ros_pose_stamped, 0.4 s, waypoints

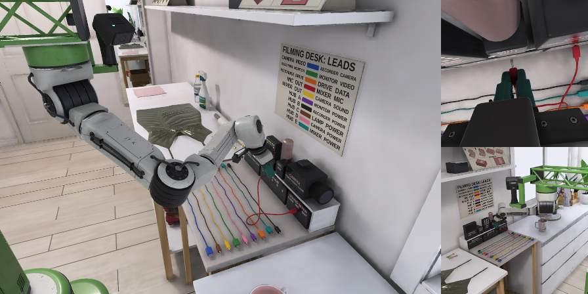R 931 -87 925, 42 0 -91, 0 -100 0, 11. Base. Camera 473 -799 1492, 30 82 -48, 94 -35 -1
pose: {position: {x: 0.9312, y: -0.0875, z: 0.9249}, orientation: {x: -0.977, y: 0.000, z: -0.215, w: 0.001}}
gripper: {position: 0.0109}
base: {forward: 0.0000, left: 0.0000, turn_left: 0.000}

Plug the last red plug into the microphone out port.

pose: {position: {x: 0.9391, y: -0.0885, z: 0.9251}, orientation: {x: -0.977, y: 0.001, z: -0.215, w: 0.001}}
gripper: {position: 0.0002}
base: {forward: 0.0001, left: 0.0000, turn_left: 0.000}
